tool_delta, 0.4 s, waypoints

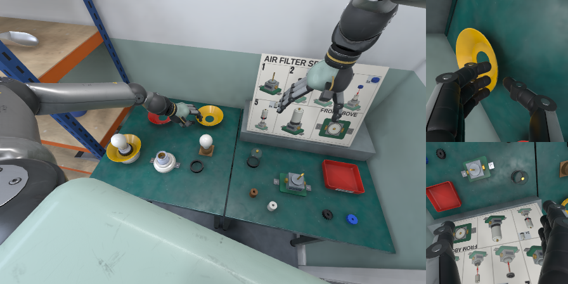R 272 360 359, 0 100 0, -93 0 37, 126, tips 0 -75 145, 23 74 147, 0 74 147, -23 74 147. L -87 625 562, 54 77 35, -64 64 -42, 17, tips 0 18 144, 23 -17 146, 0 -17 146, -23 -17 146. Base. Camera 1473, 0 82 57, 100 0 0

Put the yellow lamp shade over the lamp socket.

R500500500 L500499503500500500501t500500500i500500500m500500500r500499500 B500500500
